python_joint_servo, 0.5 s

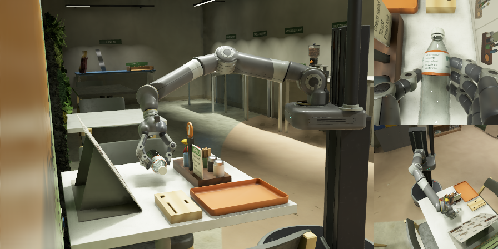R joints 5 71 45 58 -32 73 -20, 709 323 804, -17 50 -85, 94 33 0, 52, tips 0 -38 175, 30 34 178, 0 37 178, -30 35 178. Torso joints 680. Base. Camera 482 1779 1214, 7 -98 -18, -100 -7 -3
arm.servo_j([0.092, 1.234, 0.784, 1.010, -0.554, 1.278, -0.345])
arm.gripper.move(0.052)
arm.move_thumb(0.000, -0.038, 0.175)
arm.move_index(0.030, 0.034, 0.178)
arm.move_middle(0.000, 0.037, 0.178)
arm.move_ring(-0.030, 0.035, 0.178)
torso.move(0.680)
base.move(0.000, 0.000, 0.000)

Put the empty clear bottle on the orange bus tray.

arm.servo_j([0.030, 1.113, 0.778, 1.217, -0.443, 0.999, 0.019])
arm.gripper.move(0.037)
arm.move_thumb(0.000, -0.028, 0.173)
arm.move_index(0.030, 0.030, 0.177)
arm.move_middle(0.000, 0.029, 0.176)
arm.move_ring(-0.030, 0.030, 0.177)
